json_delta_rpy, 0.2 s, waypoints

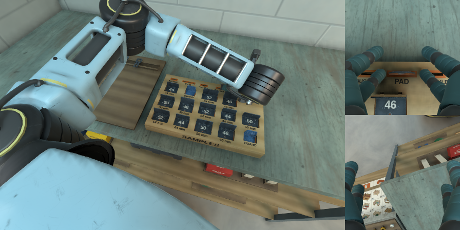R 332 -371 186, 0 0 -100, 0 100 0, 112, tips 19 -66 131, 19 66 131, -19 66 131, -19 -66 131. L 561 92 61, 67 25 -70, 35 -94 -1, 49, tips 18 32 131, 19 -32 131, -19 -33 131, -19 34 131. Base. Head 36 56. Camera 110 40 464, 45 33 -83, 59 -81 0

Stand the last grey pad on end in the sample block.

{"right": {"position": {"x": 0.1, "y": 0.1, "z": 0.0}, "rotation": {"roll": -0.1, "pitch": 0.0, "yaw": 0.0}, "thumb": {"thumb_x": 0.0, "thumb_y": 0.1, "thumb_z": 0.0}, "index": {"index_x": 0.0, "index_y": -0.1, "index_z": 0.0}, "ring": {"ring_x": 0.0, "ring_y": 0.1, "ring_z": 0.0}}, "left": {"position": {"x": -0.2, "y": 0.7, "z": 0.4}, "thumb": {"thumb_x": 0.0, "thumb_y": 0.3, "thumb_z": 0.0}, "index": {"index_x": 0.0, "index_y": -0.5, "index_z": 0.0}, "middle": {"middle_x": 0.0, "middle_y": -0.4, "middle_z": 0.2}, "ring": {"ring_x": 0.0, "ring_y": -0.8, "ring_z": 0.1}}, "base": {"forward": 0.0, "left": 0.1, "turn_left": 0.0}}
